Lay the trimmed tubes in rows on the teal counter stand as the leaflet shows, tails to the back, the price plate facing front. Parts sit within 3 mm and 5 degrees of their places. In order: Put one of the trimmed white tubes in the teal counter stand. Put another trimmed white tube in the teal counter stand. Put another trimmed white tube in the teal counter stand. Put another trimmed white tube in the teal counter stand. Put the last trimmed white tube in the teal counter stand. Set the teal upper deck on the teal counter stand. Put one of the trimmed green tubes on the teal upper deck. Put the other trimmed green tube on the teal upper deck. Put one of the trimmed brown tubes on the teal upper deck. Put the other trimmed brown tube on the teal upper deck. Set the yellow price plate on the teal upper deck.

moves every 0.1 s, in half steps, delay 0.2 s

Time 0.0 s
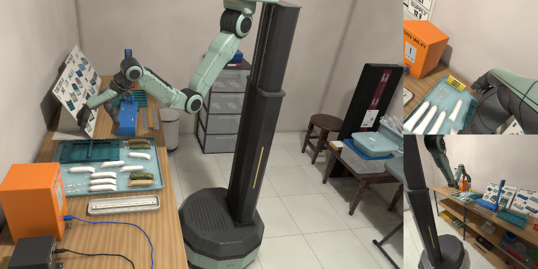C530 R412644507500600501402500480115t519487648i527625649m505626650r484626645e496634564

hold
B500500501
B500500504
B500500509
B500500513
B500500517
B500500521
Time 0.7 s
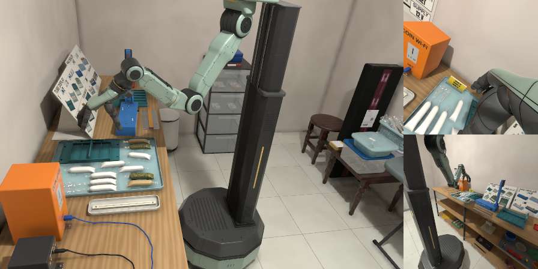C530 R414644505500600501402500479115t519487648i527625649m505626650r484626645e497634563

R502500499 B500500526
B500500530
B500500533
B500500536
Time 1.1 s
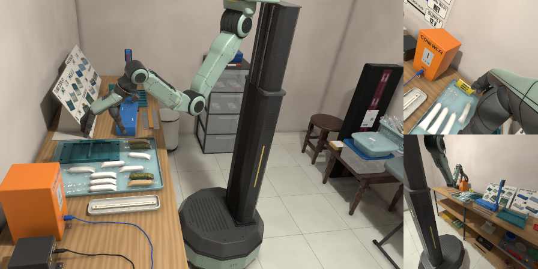C530 R422644494500600501404500472115t519487648i527625649m505626650r484626645e501634558

B500500540
B500500543
R502500499 B500500546
B500500550
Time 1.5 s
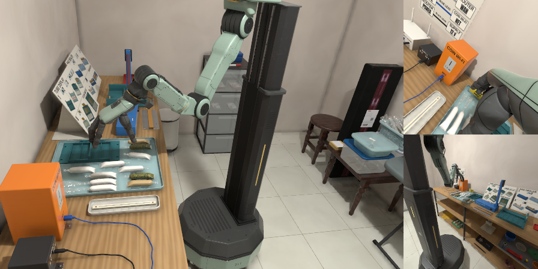C530 R436644479500600501408500461115t519487648i527625649m505626650r484626645e507634551

B500500553
B500500555
B500500558
B500500560
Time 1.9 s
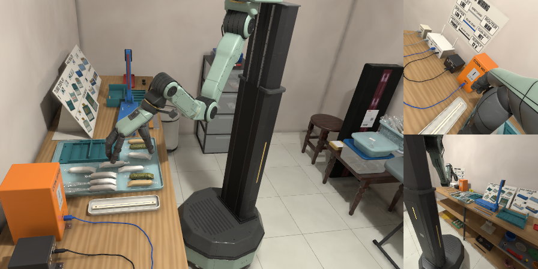C530 R457645460500600501415500447115t519487648i527625649m505626650r484626645e517634543

B500500562
B500500564
B500500566
B500500567
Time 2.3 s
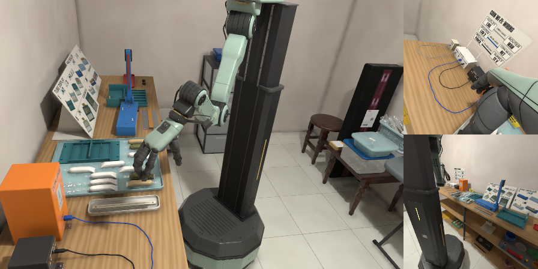C530 R487645443499600501427500432115t519487648i527625649m505626650r484626645e530634535

B500500568
B500500569
B500500569
B500500569
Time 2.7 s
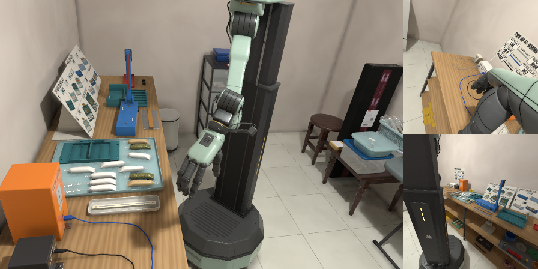C530 R528645430499600501445500416115t519487648i527625649m505626650r484626645e546634530

B500500570
B500500570
B500500569
B500500568
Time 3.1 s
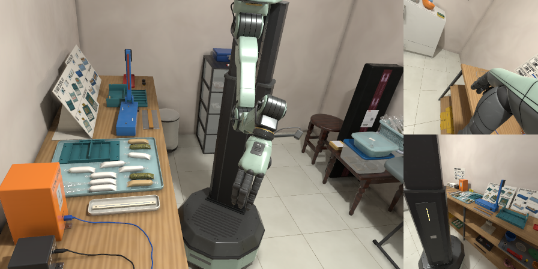C530 R566645427499600501465500406115t519487648i527625649m505626650r484626645e563634529

B500500568
B500500567
B500500565
B500500563
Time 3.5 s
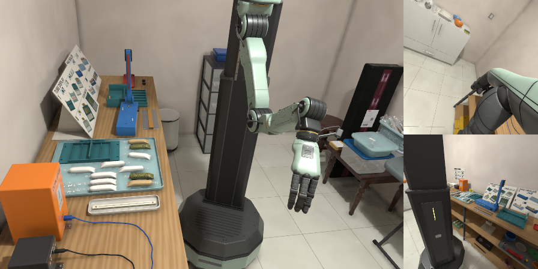C530 R604645432499600501485500401115t519487648i527625649m505626650r484626645e579634531

B500500562
B500500559
B500500557
B500500555
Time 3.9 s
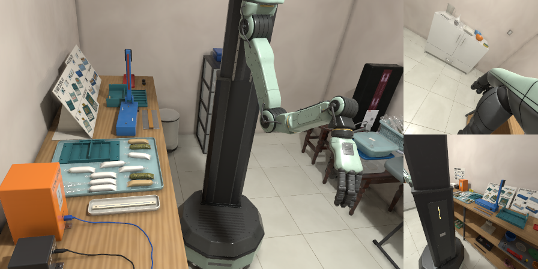C530 R633645442499600500502500400115t519487648i527625649m505626650r484626645e593634535

B500500552
B500500548
B500500546
B500500543
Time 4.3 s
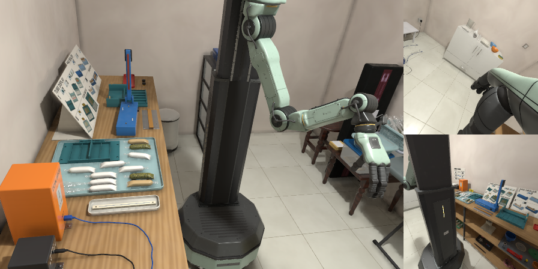C530 R659645456498600500519500402115t519487648i527625649m505626650r484626645e604634542

B500500539
B500500535
B500500531
R499498498 B500500528
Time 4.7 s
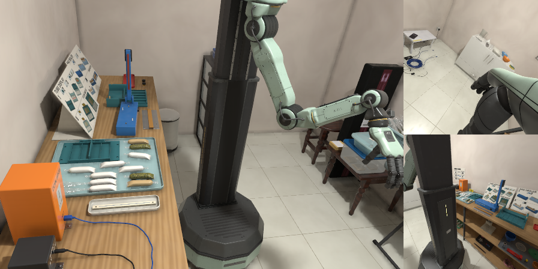C530 R678644470499600500531500405115t519487648i527625649m505626650r484626645e612634547

B500500524
B500500520
B500500516
R499500498 B500500512
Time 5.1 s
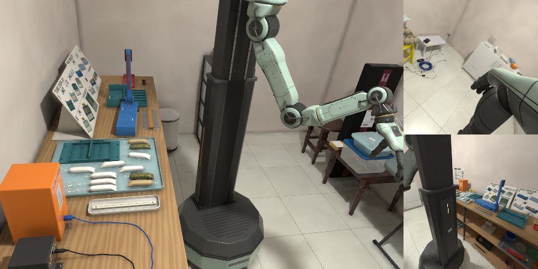C530 R689644480499600500539500408115t519487648i527625649m505626650r484626645e616634551

B500500507
B500500503
B495500501
B483500500
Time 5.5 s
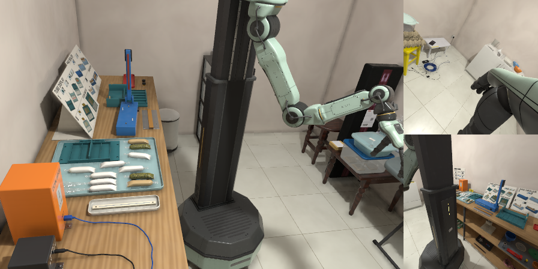C530 R692644484499600500542500409115t519487648i527625649m505626650r484626645e617634553

B470500499
R495494509 B460500499
B453500500
B450500500
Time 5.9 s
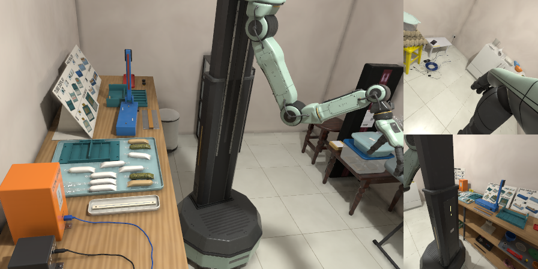C530 R689645492498600500542501409115t519487648i527625649m505626650r484626645e612634563

B451500500
B456500500
B464500500
B475500500
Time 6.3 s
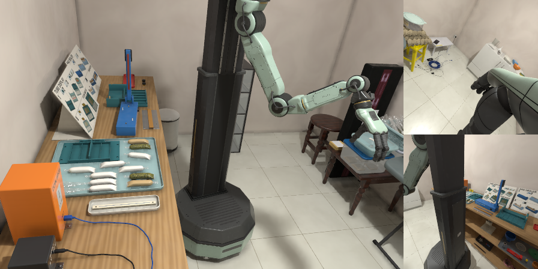C530 R679644513499600500542500409115t519487648i527625649m505626650r484626645e603634583

B488500500
B498500498
B501500495
B501500491
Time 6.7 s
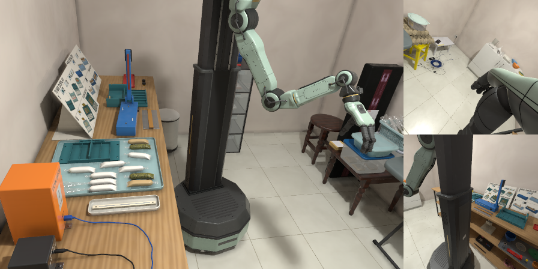C530 R675644521499600499542500409115t519487648i527625649m505626650r484626645e600634589

B500500486
B500500482
B500500478
R499502496 B500500474
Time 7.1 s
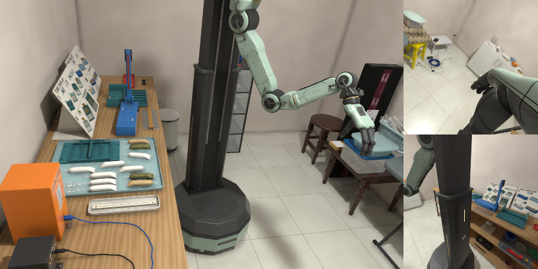C530 R671644516499600500539500408115t519487648i527625649m505626650r484626645e598634587

B500500470
B500500467
B500500463
B500500459
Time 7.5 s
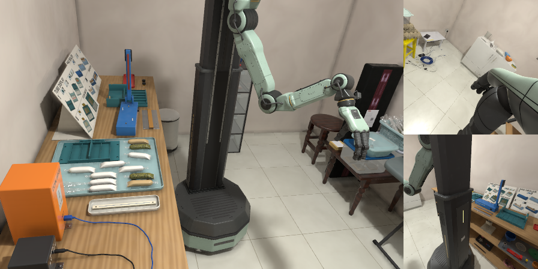C530 R660645505499600500531500405115t519487648i527625649m505626650r484626645e593634582

B500500456
R499500498 B500500453
B500500450
B500500447
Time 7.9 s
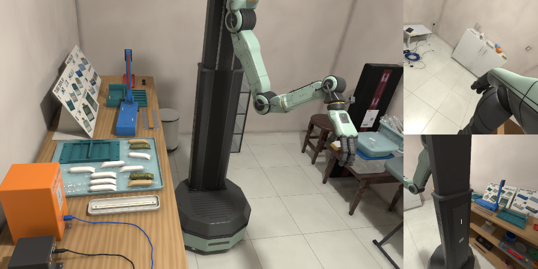C530 R641644492499600500519500402115t519487648i527625649m505626650r484626645e584634576

B500500445
B500500442
B500500440
B500500438
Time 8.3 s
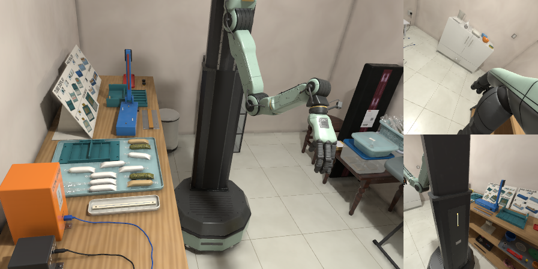C530 R614644478499600500502500400115t519487648i527625649m505626650r484626645e572634570

B500500436
B500500434
B500500433
B500500432
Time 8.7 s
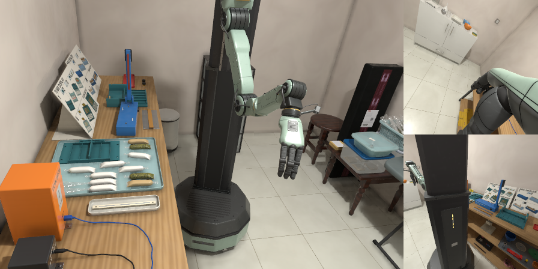C530 R581644467499600501482500402115t519487648i527625649m505626650r484626645e557634566

B500500431
B500500431
B500500431
B500500430
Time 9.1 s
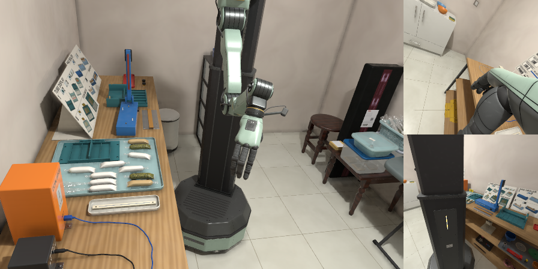C530 R543644463499600501462500408115t519487648i527625649m505626650r484626645e541634565

R498500501 B500500430
B500500431
R500500500 B500500432
B500500432
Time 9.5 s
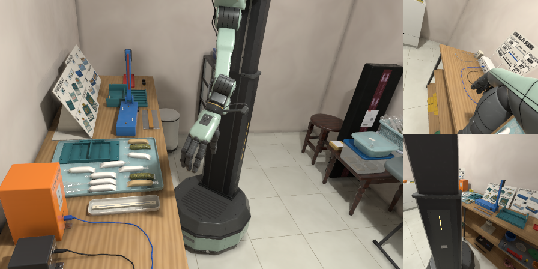C530 R504644468499600501443500418115t519487648i527625649m505626650r484626645e524634568

B500500433
B500500435
B500500437
B500500439
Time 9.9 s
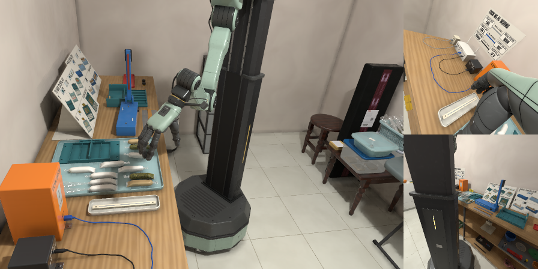C530 R468644480499600501427500432115t519487648i527625649m505626650r484626645e509634574

B500500441
B500500443
B500500445
B500500448
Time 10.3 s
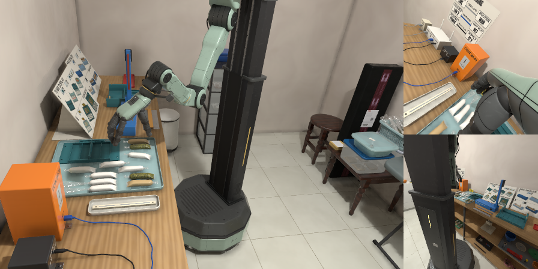C530 R439644498500600501415500447115t519487648i527625649m505626650r484626645e497634581

B500500451
B500500454
B500500457
R502500499 B500500461
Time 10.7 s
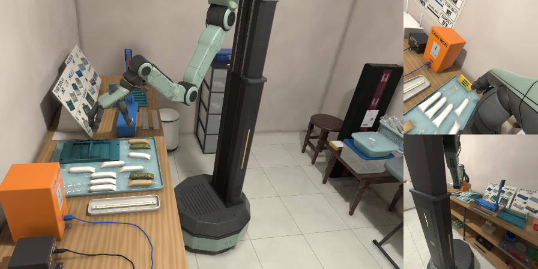C530 R417644516500600501408500461115t519487648i527625649m505626650r484626645e488634589

B500500465
B500500468
B500500472
B500500476
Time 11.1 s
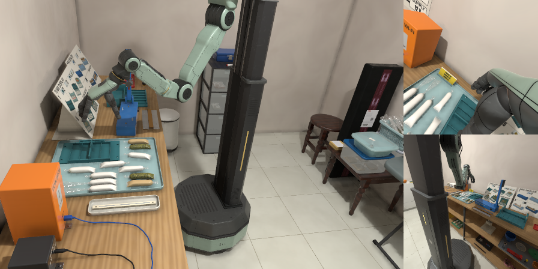C530 R404645532500600501404500472115t519487648i527625649m505626650r484626645e482634596

B500500480
R502498499 B500500484
B500500488
R500500497 B500500492
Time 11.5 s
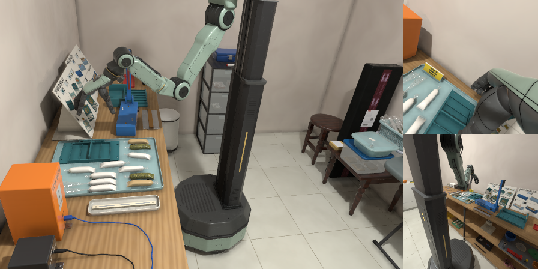C530 R396644542500600501402500479115t519487648i527625649m505626650r484626645e480634600

B500500496
hold
hold
hold
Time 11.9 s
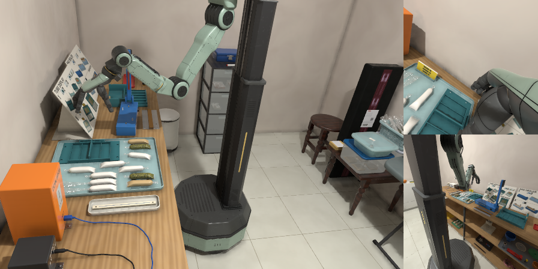C530 R394644545500600501402500481115t519487648i527625649m505626650r484626645e479634601

R500506500e500506500
R500520500e500520500
R500530500e500532500
R500528500e500530500
R500516500e500518500
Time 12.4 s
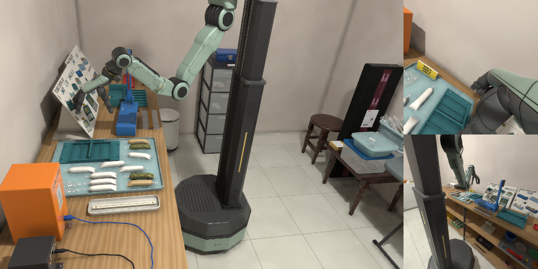C530 R394648545500600501402500481115t519487648i527625649m505626650r484626645e479638601

hold
hold
hold
hold
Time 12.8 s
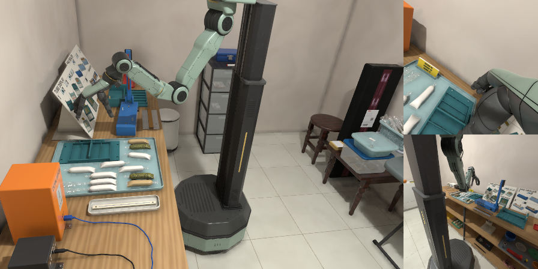C530 R394650545500600501402500481115t519487648i527625649m505626650r484626645e479640601

hold
Ri498500500m500490500r500497500
Ri496500500m500464493r500471500
Ri494500499m501438469r501436480
Ri494500499m502443451r502433450
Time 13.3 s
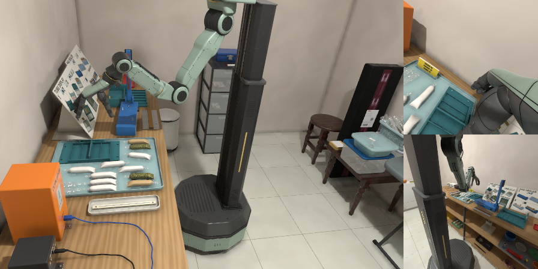C530 R394651545500600501402500481115t519487648i526625649m505618650r484623646e479640601

Rm504469451r503458443
Rm502490472r502487462
Rm500498490
Rm500499497r500499493
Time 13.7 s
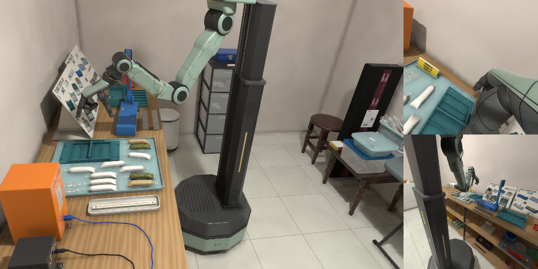C530 R394651545500600501402500481083t519487647i519625648m508553595r486549592e479640601

Rr500501495
R497504497500498500500t500502501i500492502m500500499
R493516485503488500500t500505501i500488502
R489530471507474502500t500508501i500487501
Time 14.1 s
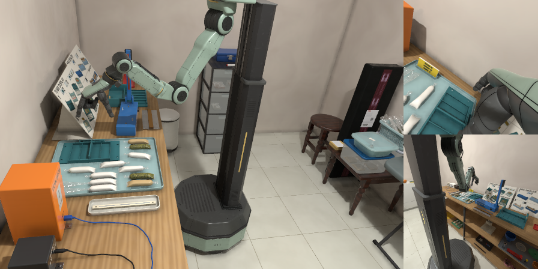C530 R394651545500600501402500481082t519487647i519625648m508552590r487548581e479640601

R486546455511456504500t500510501i500489500
R483556444512444505500t500509500i500490500
R484554446512438508500t500506500i500490500
R488548451509434511500t500504498i500489500
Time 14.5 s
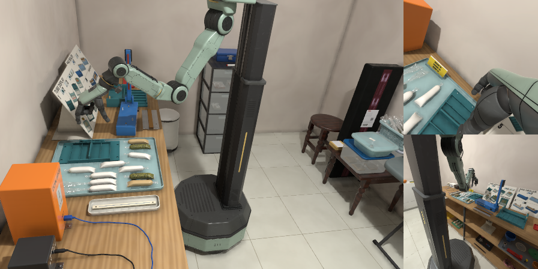C530 R391659537497600508410501457065t520496649i519608650m508552590r487549580e477638600

R487546453507434512500t500504499i500489500
R487546456507436512500t500507500i500489500
R487546456506436513500t499509500i500490500
R487544456504438515500t500510500i501489500
